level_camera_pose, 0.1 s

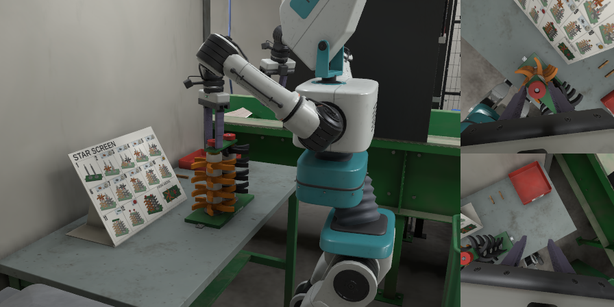R 159 286 1741, -13 97 23, 87 0 49, 57. L -51 370 1431, 0 100 0, -51 0 86, 58. Base. Camera 630, 0 27 96, 100 -1 0
R540571685487597523587500549057 L487593608500600500449500586058 B500500500

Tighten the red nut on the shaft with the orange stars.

L487593608500600500417500556058
